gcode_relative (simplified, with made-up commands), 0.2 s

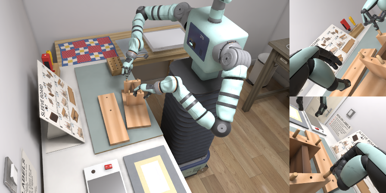R 424 -114 1014, 19 28 -94, 74 59 33, 0, tips 18 36 68, 15 37 103, 5 36 63. L 408 81 1042, 26 -25 -93, -83 44 -35, 36, tips 13 -15 105, 18 -64 106, 4 -64 105. Base. Camera 721 860 1867, -28 -65 -70, -93 35 5

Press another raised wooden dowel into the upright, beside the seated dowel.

T1 G91 G1 X-0.1 Y0.1 Z-2.8
T2 G91 G1 X0.0 Y0.0 Z0.0 A0.0 B0.0 C0.0 S36.5
